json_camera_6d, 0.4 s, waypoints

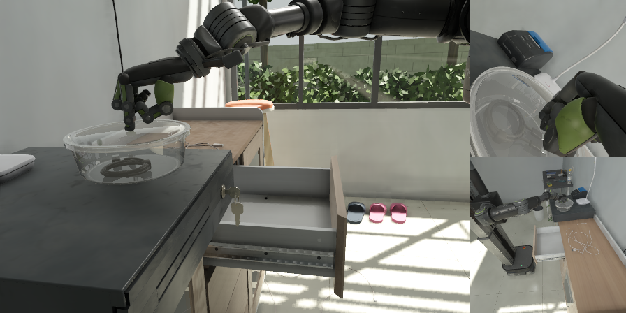R -160 -49 548, -30 93 20, -93 -24 -27, 0, tips 23 46 75, 21 53 110, 6 50 71, -12 47 64, -27 43 58. Camera 409, -4 -96 -29
{"arm": {"position": [-0.160, -0.049, 0.548], "rotation": [0.208, 0.266, -0.941, -0.931, -0.242, -0.274], "gripper": 0.000, "thumb": [0.023, 0.046, 0.075], "index": [0.021, 0.053, 0.110], "middle": [0.006, 0.050, 0.071], "ring": [-0.012, 0.047, 0.064], "little": [-0.027, 0.043, 0.058]}}

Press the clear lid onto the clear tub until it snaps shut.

{"arm": {"position": [-0.158, -0.037, 0.552], "rotation": [0.208, 0.273, -0.939, -0.933, -0.232, -0.275], "gripper": 0.000, "thumb": [0.023, 0.046, 0.075], "index": [0.021, 0.052, 0.110], "middle": [0.006, 0.050, 0.071], "ring": [-0.012, 0.046, 0.064], "little": [-0.027, 0.043, 0.059]}}
